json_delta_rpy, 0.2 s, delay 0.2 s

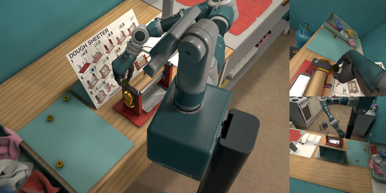R 390 -289 193, 0 0 -100, 44 90 0, 12, tips 14 29 124, 15 67 125, 7 44 73, -10 42 65, -21 40 59. Base. Camera -39 460 1220, 25 -55 -80, -91 -41 0

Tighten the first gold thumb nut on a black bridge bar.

{"arm": {"position": {"x": -0.3, "y": -0.1, "z": 0.1}, "grip": 0.22, "thumb": {"thumb_x": -4.3, "thumb_y": -1.5, "thumb_z": 0.1}, "index": {"index_x": 2.5, "index_y": 1.0, "index_z": 0.0}}}
